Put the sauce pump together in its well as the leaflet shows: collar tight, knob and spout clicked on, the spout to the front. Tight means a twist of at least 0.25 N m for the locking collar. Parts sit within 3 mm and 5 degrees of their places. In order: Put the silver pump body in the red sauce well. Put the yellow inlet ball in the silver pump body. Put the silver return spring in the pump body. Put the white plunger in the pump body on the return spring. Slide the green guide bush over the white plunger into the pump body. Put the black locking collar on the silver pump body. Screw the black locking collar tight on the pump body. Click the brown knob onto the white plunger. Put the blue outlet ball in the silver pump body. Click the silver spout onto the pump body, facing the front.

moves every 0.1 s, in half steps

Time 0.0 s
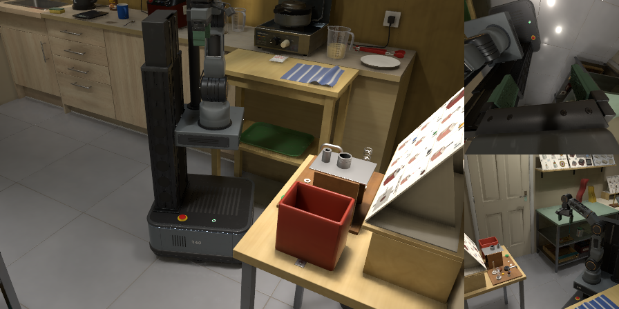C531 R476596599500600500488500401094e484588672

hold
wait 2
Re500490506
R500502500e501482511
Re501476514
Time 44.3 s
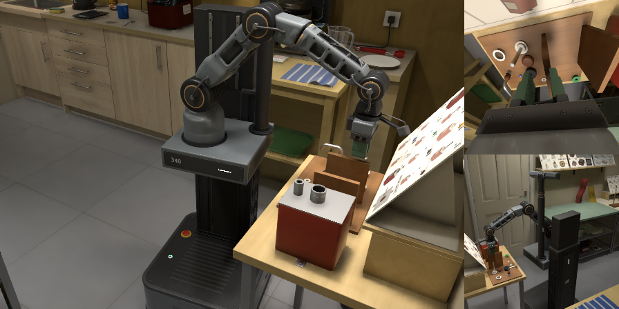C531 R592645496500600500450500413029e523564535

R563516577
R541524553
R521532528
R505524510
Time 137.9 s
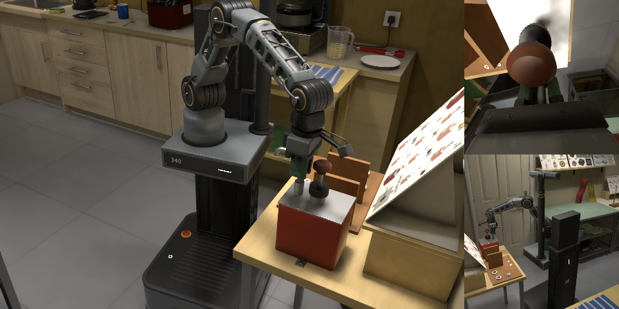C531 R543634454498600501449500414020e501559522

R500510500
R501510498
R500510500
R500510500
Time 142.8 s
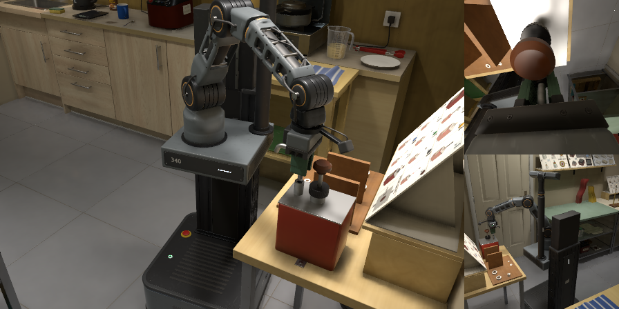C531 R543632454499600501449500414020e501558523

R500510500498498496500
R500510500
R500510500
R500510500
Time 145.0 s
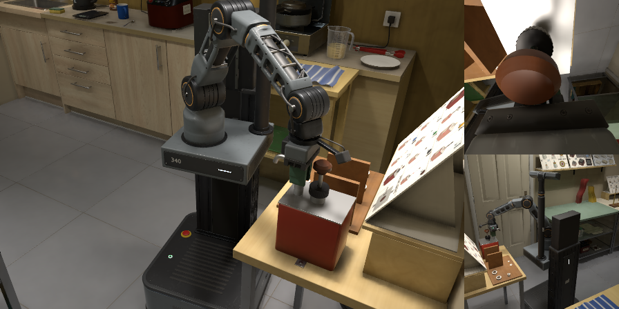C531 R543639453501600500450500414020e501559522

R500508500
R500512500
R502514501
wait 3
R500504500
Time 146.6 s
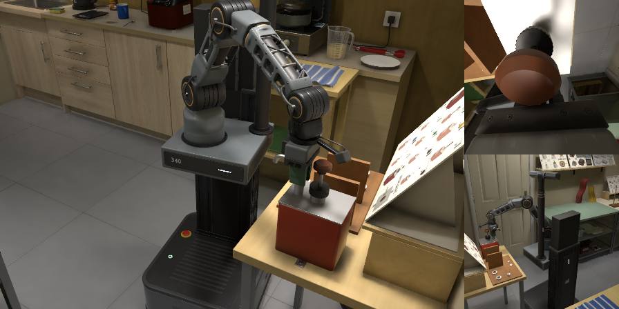C531 R543639453501600500450500414020e501559522

hold
R500502500
hold
hold
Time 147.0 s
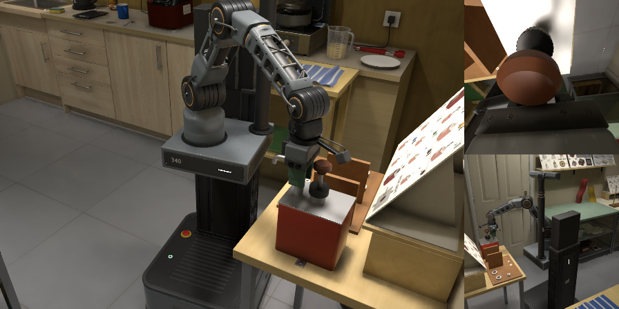C531 R543639453501600500450500414034e501559522

hold
hold
hold
R500502500500500500481
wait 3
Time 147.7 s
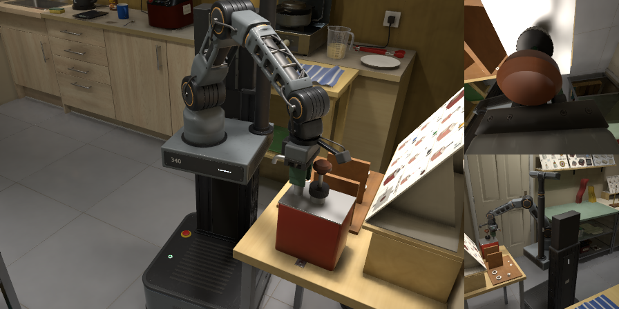C531 R543639453501600499450500414021e501559522

hold
hold
R500500500502500501493
R500500500502500501504
hold
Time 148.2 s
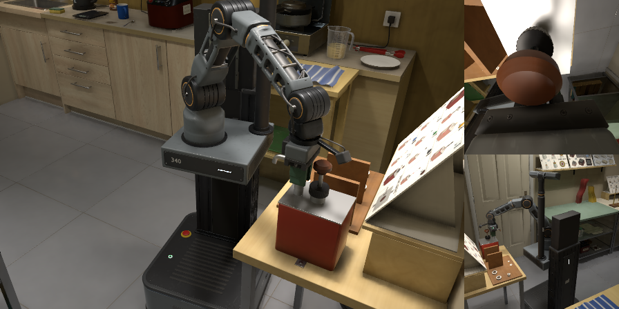C531 R543639453501600500450500414020e501559521

hold
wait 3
R499490502
R499480502
R499472502
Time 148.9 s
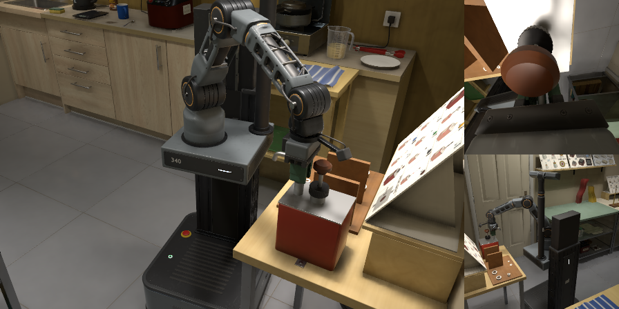C531 R543637454500600500450500414020e501559522

R500472500
R500476500
R500480500
R500488500
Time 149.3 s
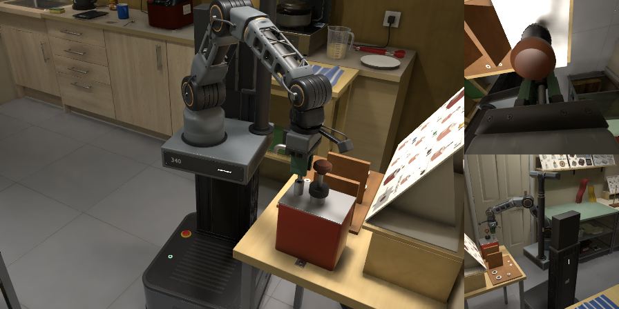C531 R543632454500600500450500414020e500558523

hold
hold
hold
R498504499
R500508497
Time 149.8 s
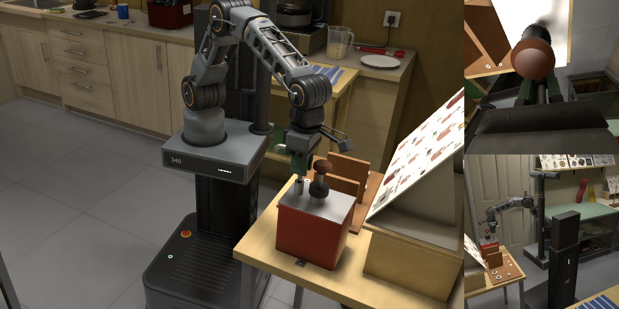C531 R543632453500600500450500414020e500558523

R501510498
R501510498
R500510500
R499510502
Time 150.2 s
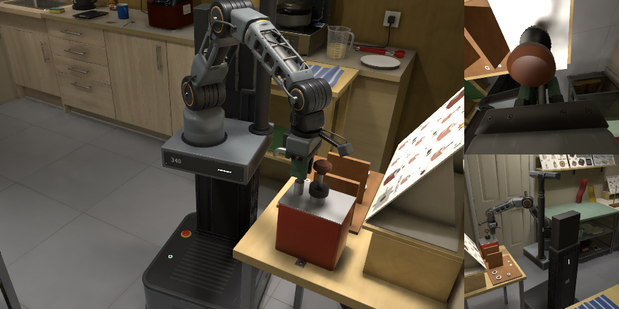C531 R543634453500600500450500414020e501559522

R499510502
R500510500
R501512498
R501510498
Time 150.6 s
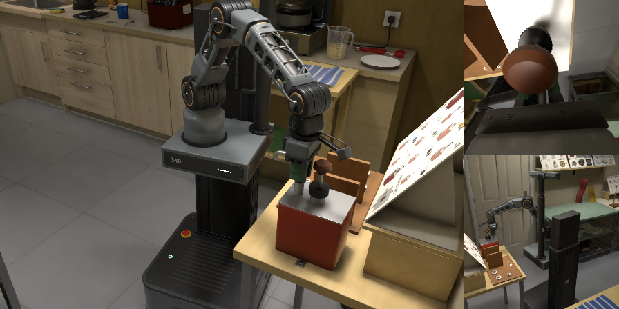C531 R543637453500600500450500414020e501559522

R501510498
R500510500
R500512500
R501510498
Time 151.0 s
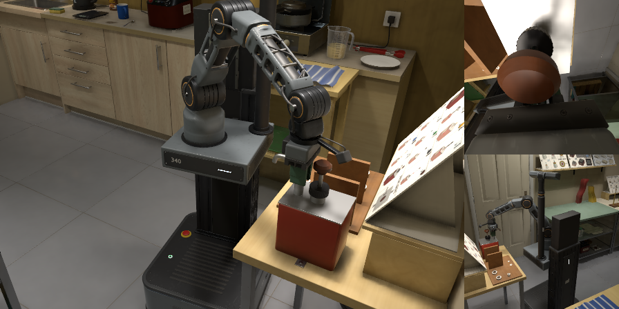C531 R543639453500600500450500414020e501559521

R501506498
R500500500
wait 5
R500500500500500500514
R501500498500500500507
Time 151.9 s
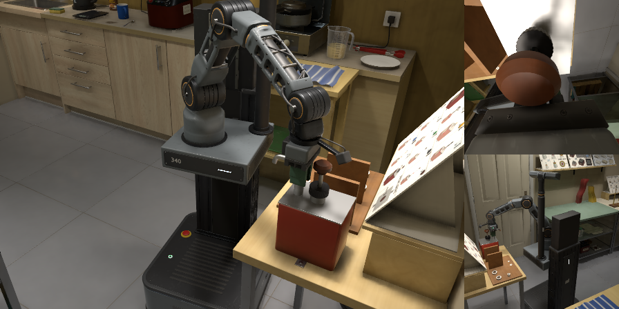C531 R543639453500600500450500414020e502560521

hold
hold
hold
R497498503498500499500
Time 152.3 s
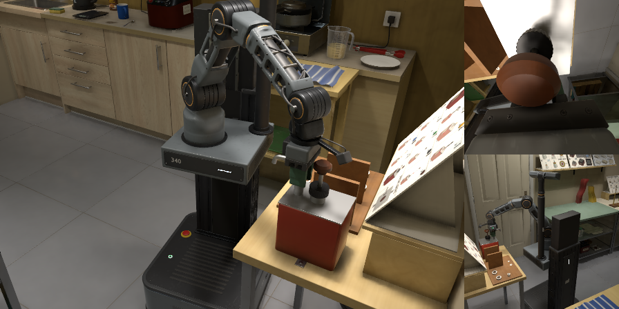C531 R543639453500600500450500414027e502560521

R495494503497500497500
R495492503497498495500
R495490503497498495500
R496494502498500496500
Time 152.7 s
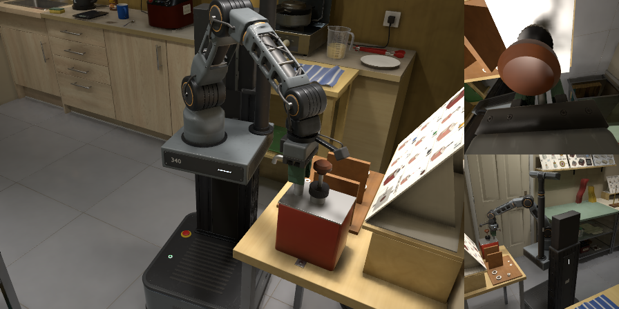C531 R542638454503600498450500413027e500558523

hold
hold
R500498500500500500487
hold
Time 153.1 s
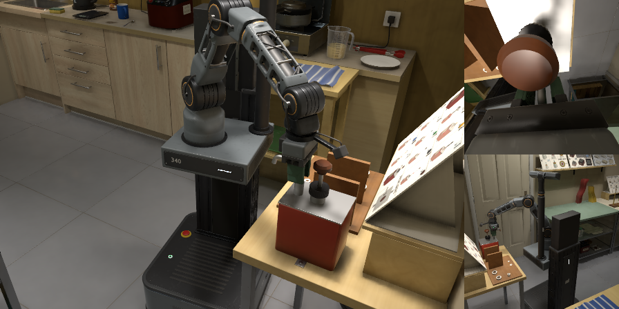C531 R542637454504600498450500413027e500558524

hold
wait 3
R500500500500500500491
hold
hold
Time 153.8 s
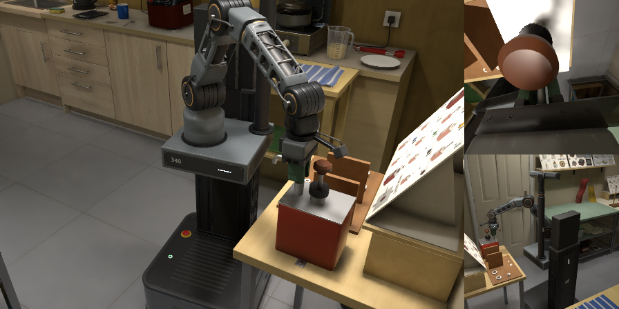C531 R542637454504600498450500413020e500558524

R503500500502500504500
R504502498505500510500
R504506498
R503508500
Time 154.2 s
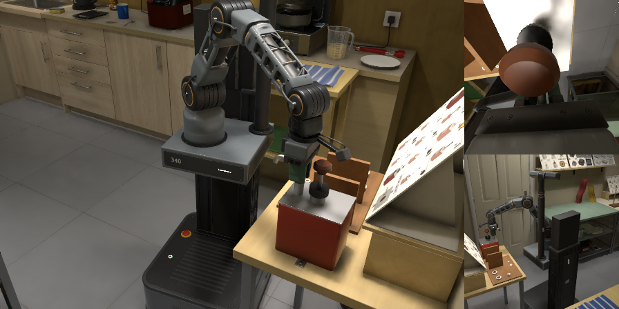C531 R542637454500600500450500413020e501559522

R503512500
R503514500
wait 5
R503510500
R503506500
R503502500
R503500500
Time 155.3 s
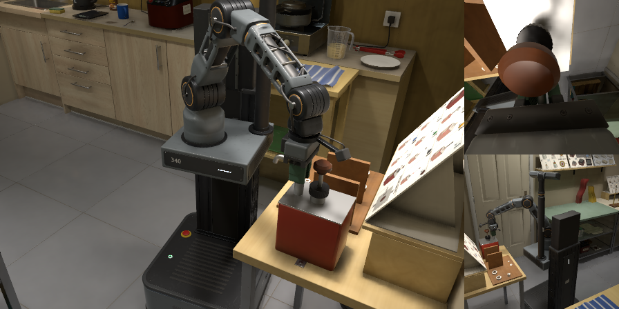C531 R542638454500600500450500413020e501559522

hold
hold
hold
hold
hold
R502500501
hold
hold
R500500500
hold
hold
hold
R500498500
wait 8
R500496500
hold
hold
hold
R500496500
hold
hold
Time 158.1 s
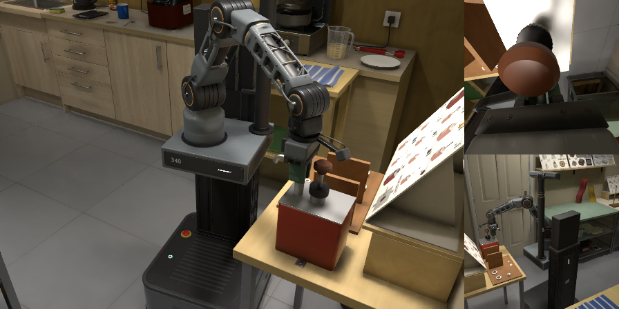C531 R542637454500600500450500413020e501559522

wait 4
R500500500
R500504500
R500504500
R500504500500500500514
hold
hold
hold
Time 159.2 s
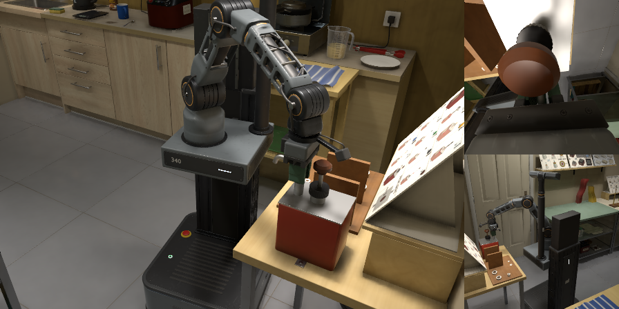C531 R542638454500600500450500413020e501559522

hold
hold
hold
hold
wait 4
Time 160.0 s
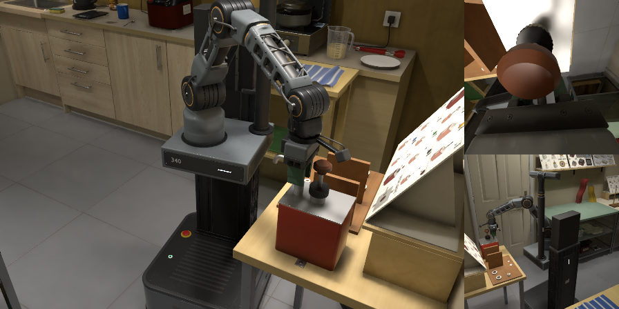C531 R542638454500600500450500413034e501559522

R502470501
R500438503500500500526
R492412506
R481402507
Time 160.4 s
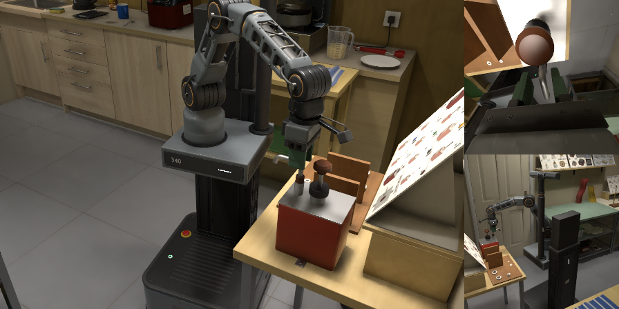C531 R541624454500600499450500413034e499557525

R466400516
R456412523
R462434523
R474456515
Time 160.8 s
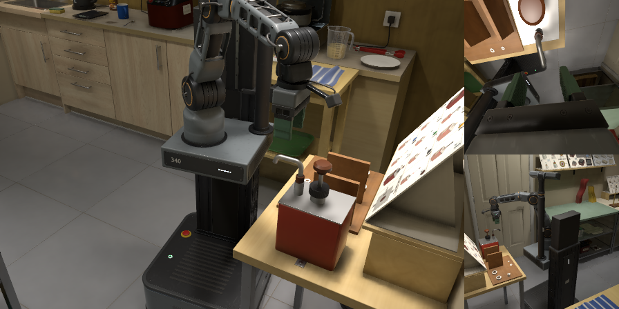C531 R534607459500600499450500413060e493552533

R488478508
hold
hold
hold
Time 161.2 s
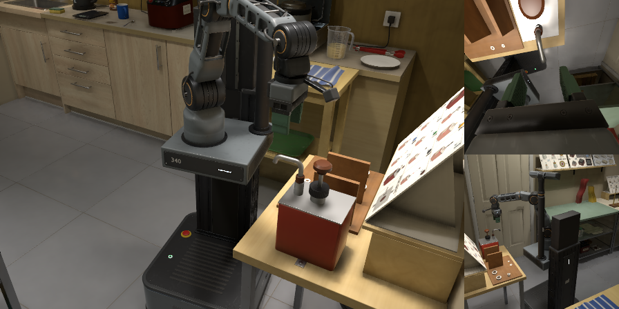C531 R533606459500600500450500413060e492551534

hold
hold
hold
hold
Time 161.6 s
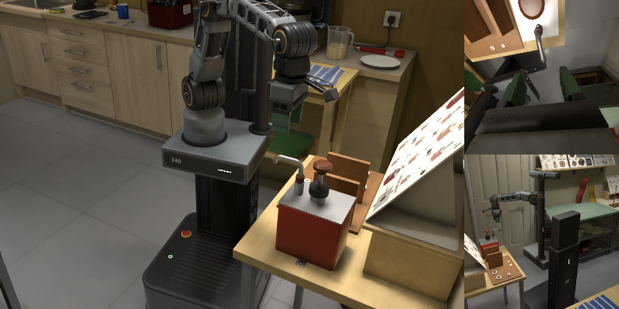C531 R533606459500600500450500413060e492551534

hold
hold
hold
hold
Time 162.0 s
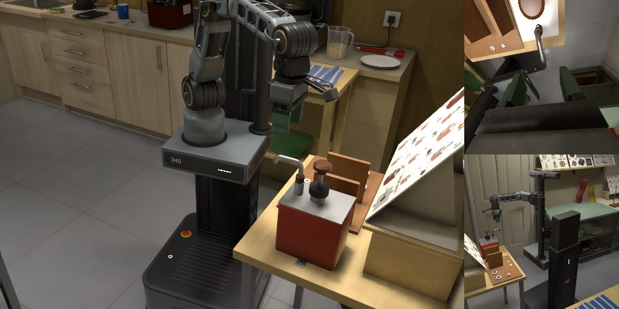C531 R533606459500600500450500413060e492551534

done
